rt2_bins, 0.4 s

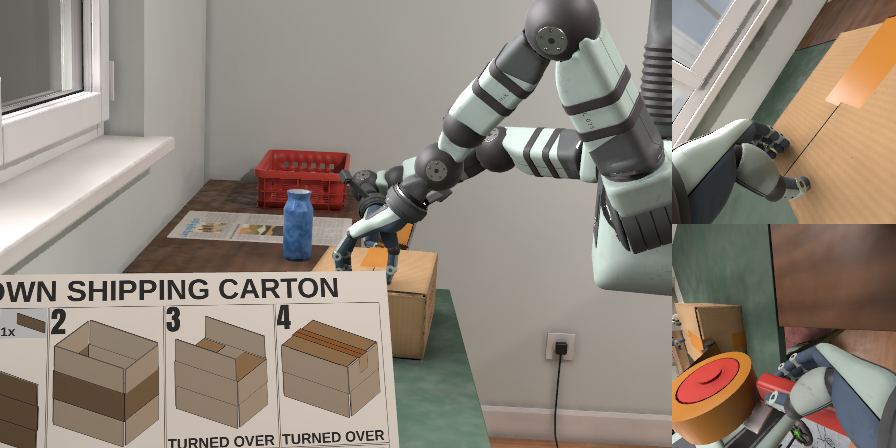R 496 -247 839, -65 75 13, 18 33 -93, 16, tips 10 22 104, 18 50 104, 4 50 105, -11 49 100. L 462 182 876, 1 0 -100, -100 2 -1, 46, tips 13 -11 104, 17 -68 105, 4 -70 105, -11 -71 102. Base. Camera 206 1609 1274, 21 -95 -22, -97 -22 4

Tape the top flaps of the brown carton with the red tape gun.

0 128 133 127 128 128 128 254 129 128 129 128 128 128 128 128 128 128 128 128 128 128 128 128 128 128 103 128 128 128 128 128 128 128 128 128 128 128 128 128 128 128
